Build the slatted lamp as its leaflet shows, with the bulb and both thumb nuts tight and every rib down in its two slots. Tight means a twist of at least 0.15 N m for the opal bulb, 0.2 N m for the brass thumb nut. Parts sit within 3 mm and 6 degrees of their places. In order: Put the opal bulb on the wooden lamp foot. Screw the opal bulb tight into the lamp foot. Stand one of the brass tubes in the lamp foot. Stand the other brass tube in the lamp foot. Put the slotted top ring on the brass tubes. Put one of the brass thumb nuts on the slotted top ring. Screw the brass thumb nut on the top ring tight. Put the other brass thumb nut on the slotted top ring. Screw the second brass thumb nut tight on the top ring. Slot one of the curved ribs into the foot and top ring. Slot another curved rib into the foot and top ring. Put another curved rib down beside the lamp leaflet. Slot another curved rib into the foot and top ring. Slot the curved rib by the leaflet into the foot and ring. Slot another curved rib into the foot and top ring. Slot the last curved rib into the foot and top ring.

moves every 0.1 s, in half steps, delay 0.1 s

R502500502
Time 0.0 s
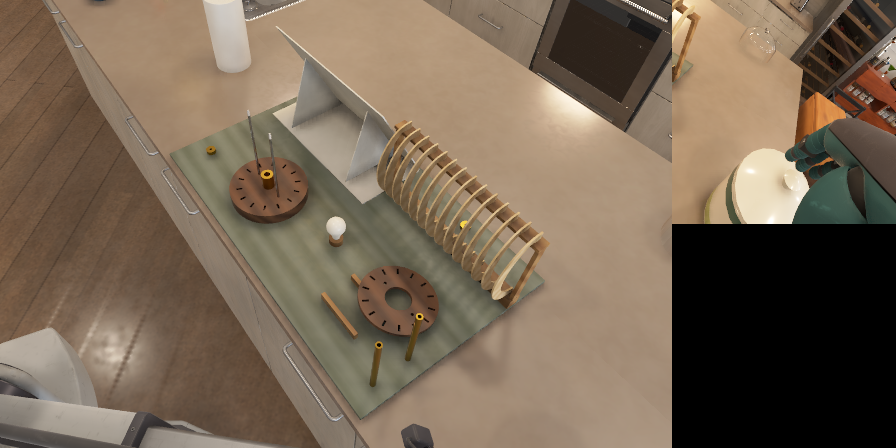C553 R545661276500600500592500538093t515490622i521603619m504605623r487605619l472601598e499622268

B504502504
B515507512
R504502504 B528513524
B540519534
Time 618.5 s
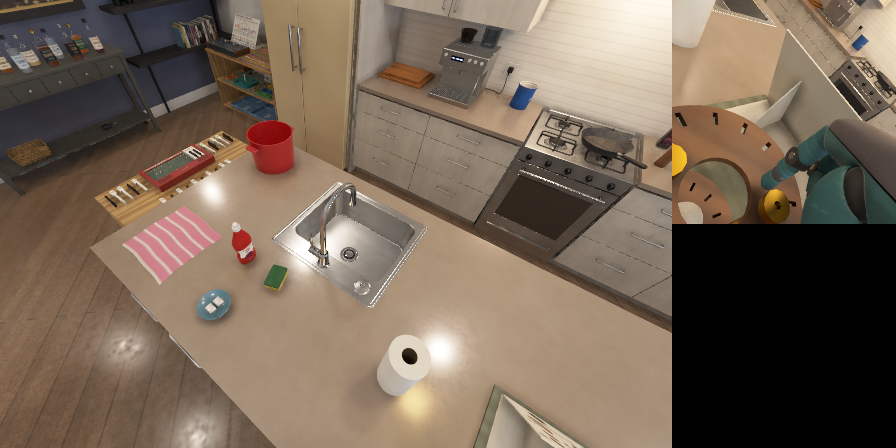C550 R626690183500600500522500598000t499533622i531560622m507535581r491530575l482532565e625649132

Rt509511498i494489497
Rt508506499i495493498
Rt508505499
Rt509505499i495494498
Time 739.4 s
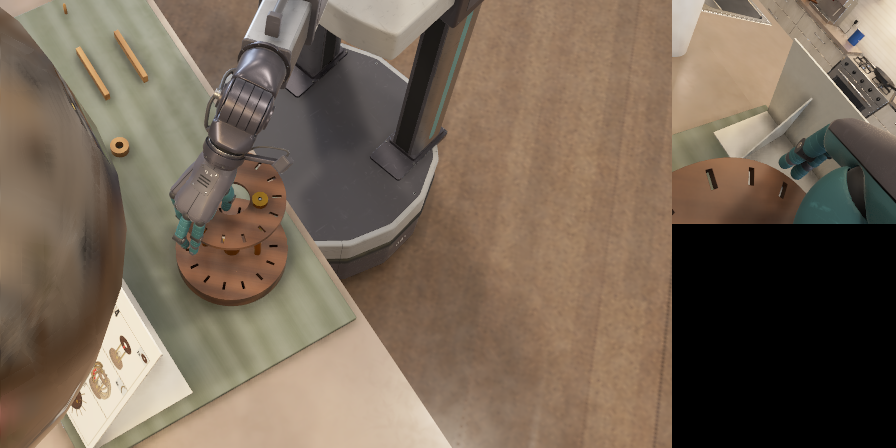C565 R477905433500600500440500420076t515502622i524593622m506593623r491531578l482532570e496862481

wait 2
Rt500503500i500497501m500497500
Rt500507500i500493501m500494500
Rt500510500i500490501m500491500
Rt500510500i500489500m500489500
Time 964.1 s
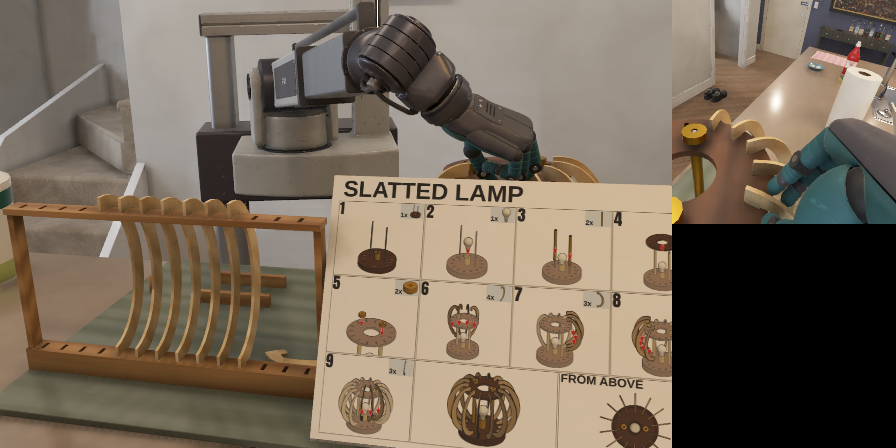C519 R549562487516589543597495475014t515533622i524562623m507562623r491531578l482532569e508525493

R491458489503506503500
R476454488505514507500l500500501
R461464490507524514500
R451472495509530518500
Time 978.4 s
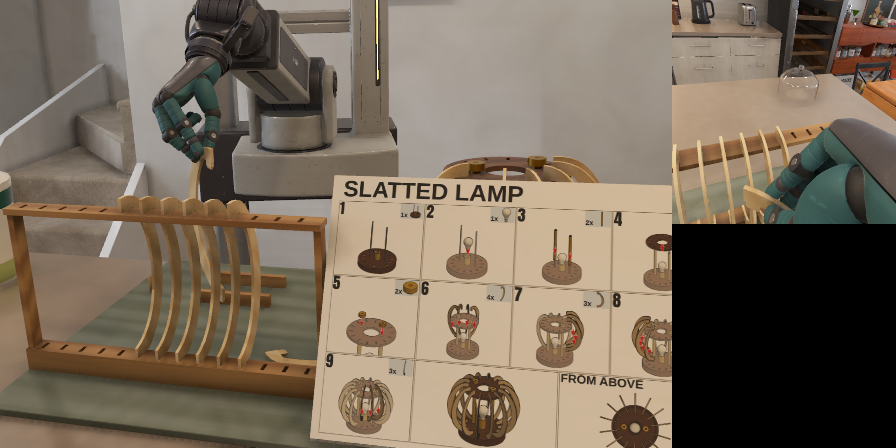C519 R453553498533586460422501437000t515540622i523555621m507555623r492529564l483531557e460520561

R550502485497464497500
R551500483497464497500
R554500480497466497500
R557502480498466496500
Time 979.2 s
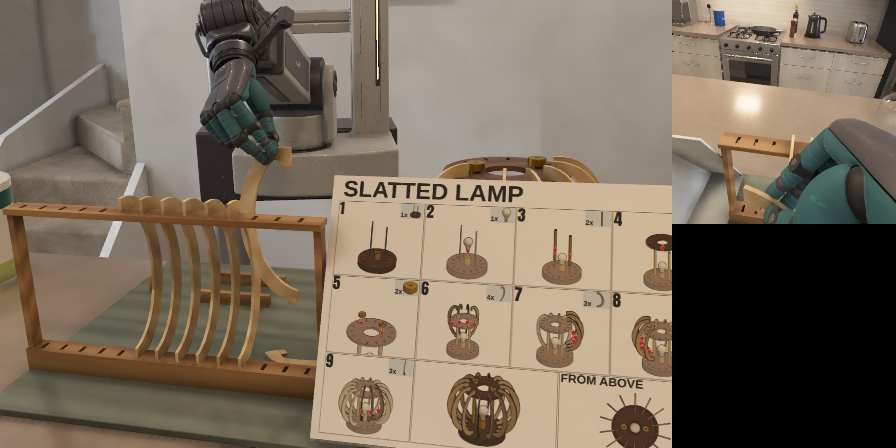C519 R478553491551584481465500406000t516540622i523555621m506554623r492529564l483531557e462521553

R556498477501464498500
R556496477501464498500
R555494479501466498500
R557496480501466498500
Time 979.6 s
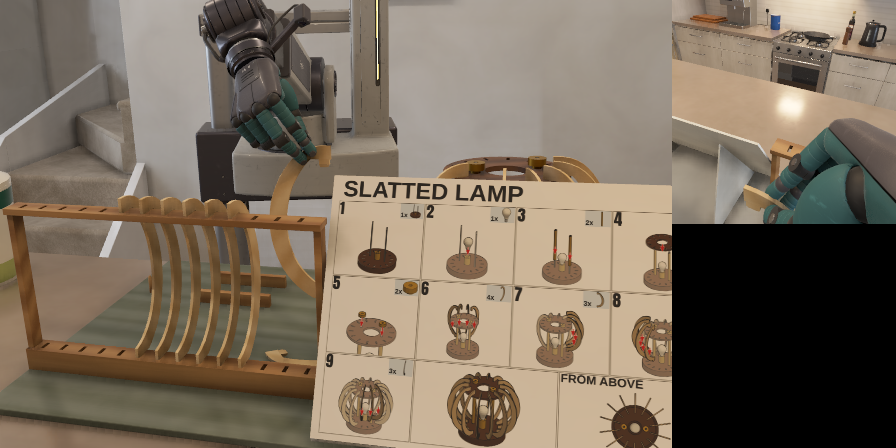C519 R491552488554584494490500401000t516540622i523555621m506554623r492529564l483531557e464519543

R554496483501466498500
R553496484500466500500
R553496484500464500500
R554496483500464497500
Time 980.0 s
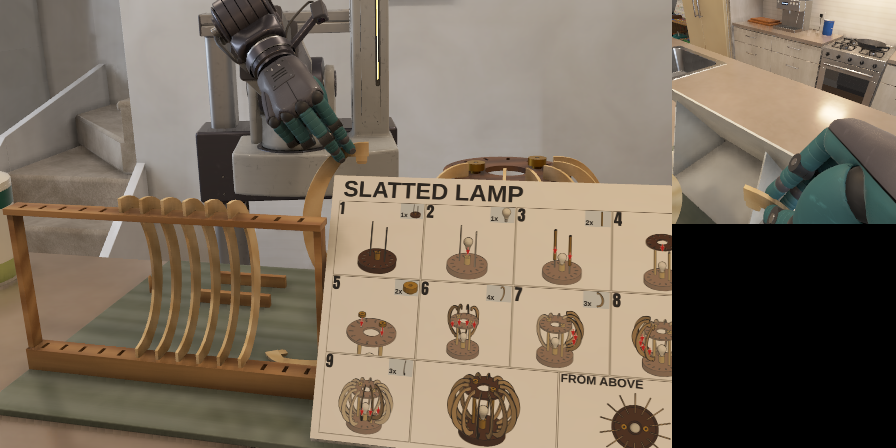C519 R502551485553584508515500401000t516540622i523555621m506554623r492529564l483531557e468518533

R553496484500466497500
R552496489501466498500
R552498492501466498500
R552498492500466497500t500511496i499496499
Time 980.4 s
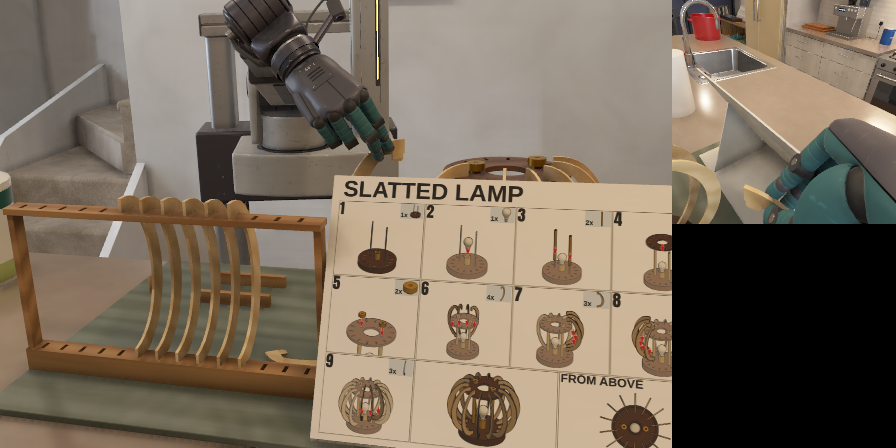C519 R512551483551584520536500407000t516540622i523555621m506554623r492529564l483531557e473517522

R549500495500466497500
R551504499498466499500
R551506502498466499500
R554508504501466498500
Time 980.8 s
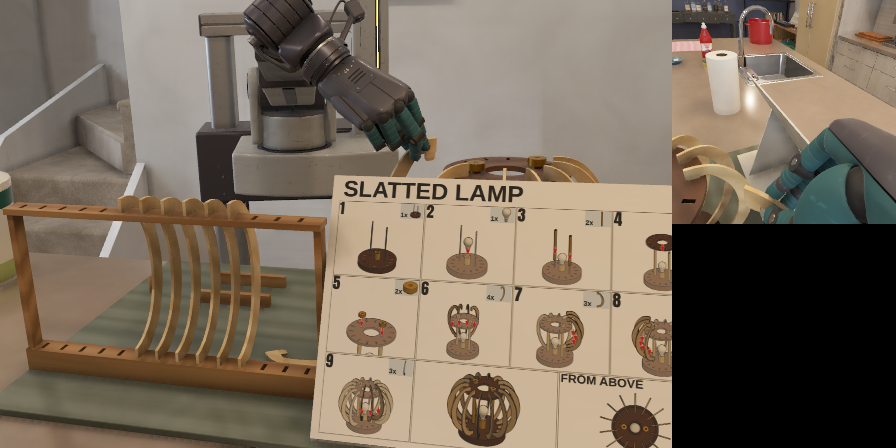C519 R523551483545584531558499419000t515540622i523555621m506554623r492529564l483531557e480518513

R556514508501466498500
R553518511498472499500
R535514509498482499500
hold
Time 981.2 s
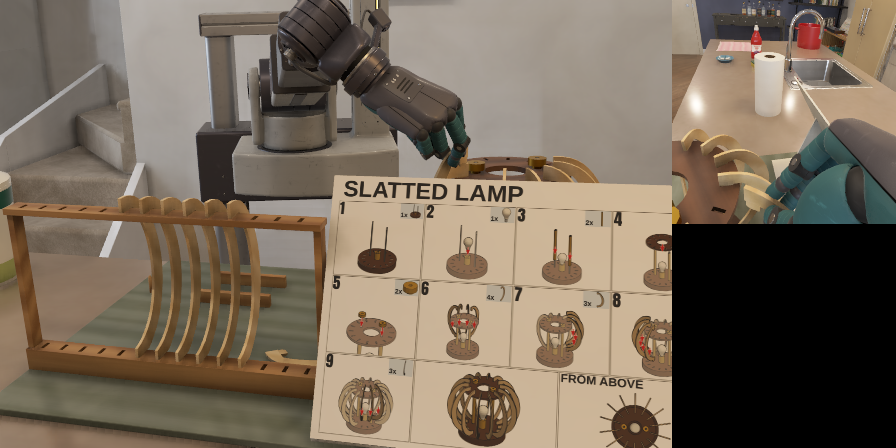C519 R533554486538584539573498432000t515540622i523555621m506554623r492529564l483531557e489520507

hold
hold
R512512508500494500500
R526522519500488500500
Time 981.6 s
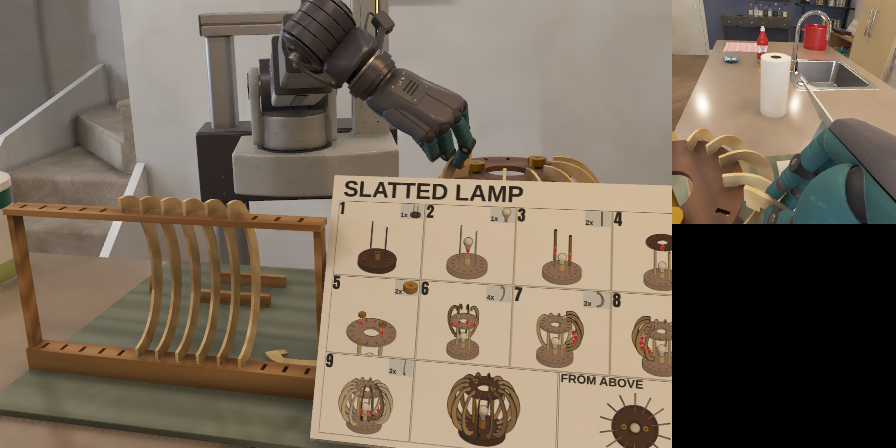C519 R535556487537584541575498434000t515540622i523555621m506554623r492529564l483531557e490521507

R526522522
R517516520
R510512516
R507508511
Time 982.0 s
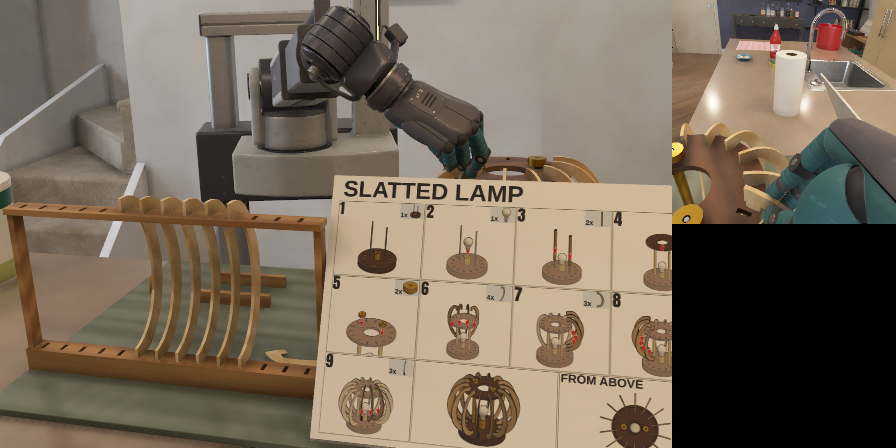C519 R539560491536584541577498436000t515540622i523555621m506554623r492529564l483531557e494525510

hold
hold
hold
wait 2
R497502500499496502500
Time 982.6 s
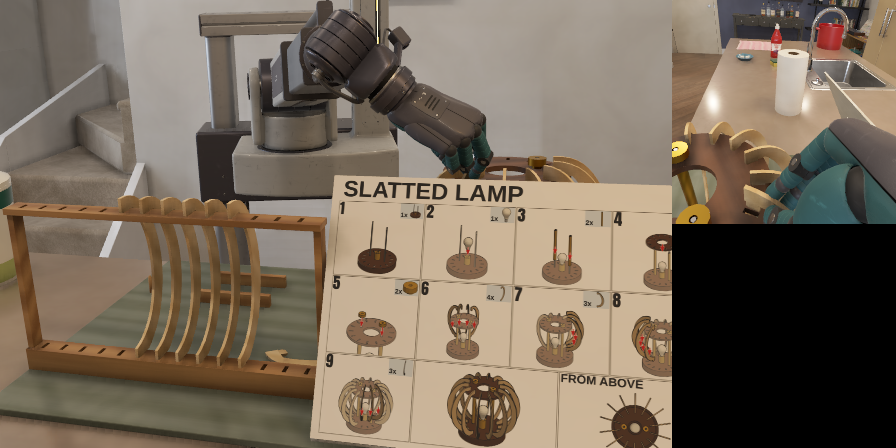C519 R540560491536584541577498436000t515540622i523555621m506554623r492529564l483531557e494525510

R497504500499494502500
R499504502500494500500
R499502502500494500500
hold
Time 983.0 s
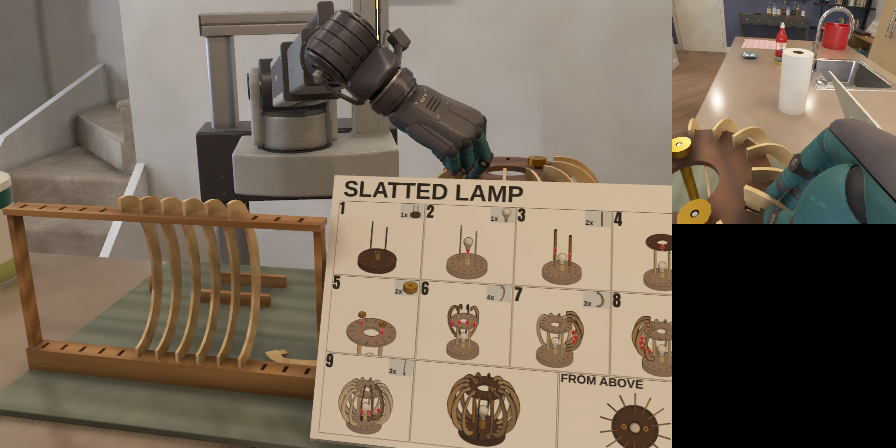C519 R540561492534584542580499440000t515540622i523555621m506554623r492529564l483531557e495525509

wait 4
R498500499
hold
hold
R498500499
hold
hold
hold
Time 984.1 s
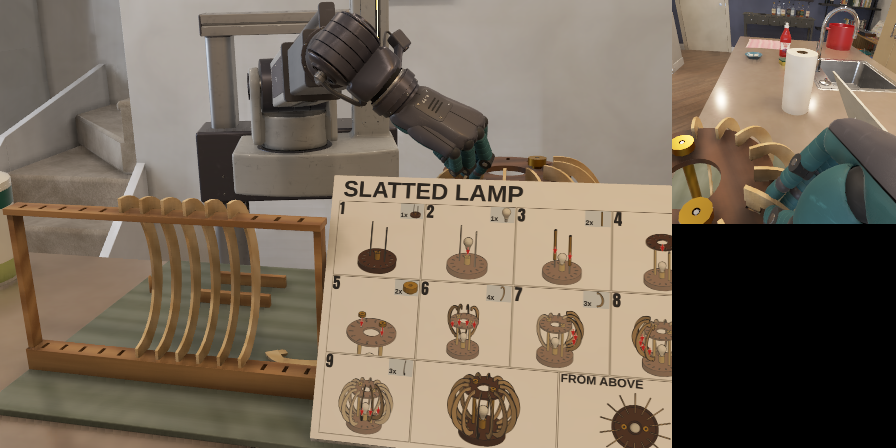C519 R540561492533584542580499440000t515540622i523555621m506554623r492529564l483531557e495526509

hold
R498502499
R498504499
R497506500
R497504500
R498504499
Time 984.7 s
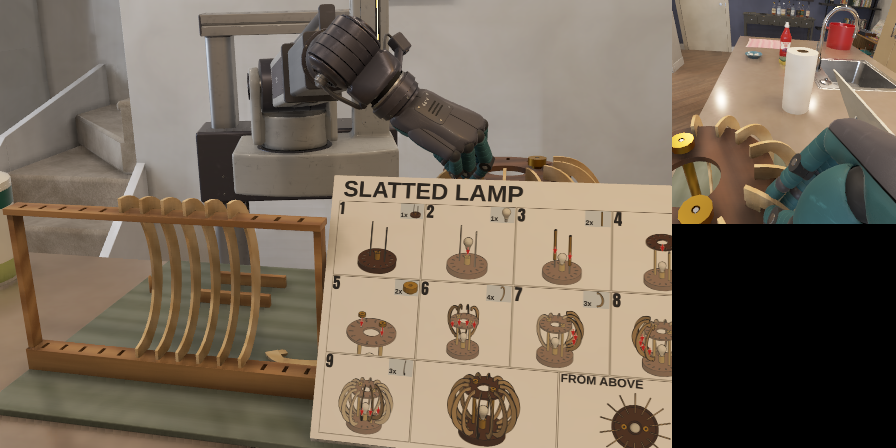C519 R540562492533584543580499440000t515540622i523555621m506554623r492529564l483531557e495526509

R498504499
R498504499
R498504499
R498506499
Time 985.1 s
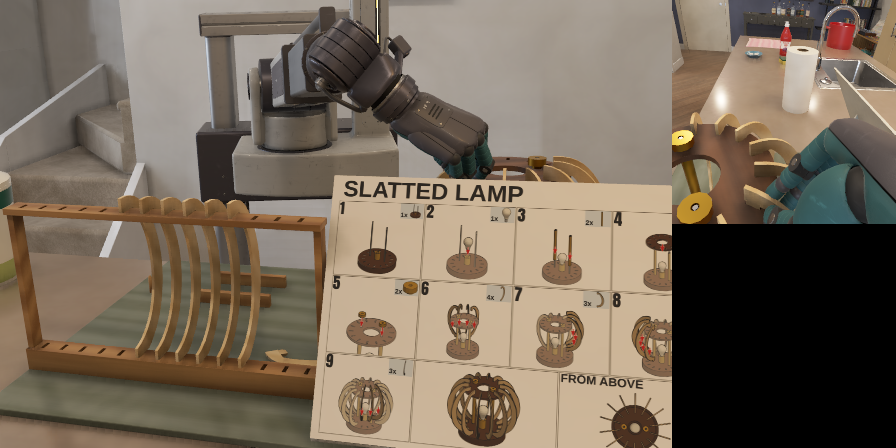C519 R540563492533584543580499440000t515540622i523555621m506554623r492529564l483531557e495527509

R498506499
R498504499
R498504499
R498500499
